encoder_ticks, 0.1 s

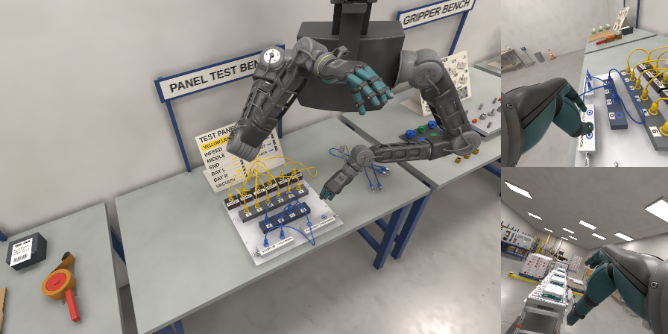R joints 59 12 -35 133 28 -82 47, 439 58 738, 47 60 -65, 63 28 72, 96, tips 15 -12 123, 21 106 124, 4 106 125, -13 107 122. L joints -1 41 -69 129 -8 -50 57, 212 -15 165, -10 -28 -95, -86 51 -6, 14, tips 15 -27 124, 15 -68 125, 7 -44 74, -10 -40 66. Torso joints 566. Base. Camera 1067 -33 1109, -70 -24 -68, -25 97 -9
2721,2183,1655,3563,2362,1117,2584,96,15,-12,123,21,106,124,4,106,125,-13,107,122,2037,2518,1259,3514,1951,1477,2691,14,15,-27,124,15,-68,125,7,-44,74,-10,-40,66,566,0,0,2048

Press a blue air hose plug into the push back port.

2722,2182,1655,3562,2362,1116,2584,96,15,-12,123,21,106,124,4,106,125,-13,107,122,1949,2557,1239,3558,1797,1424,2716,14,15,-27,124,15,-68,125,7,-44,74,-10,-41,65,565,0,0,2048
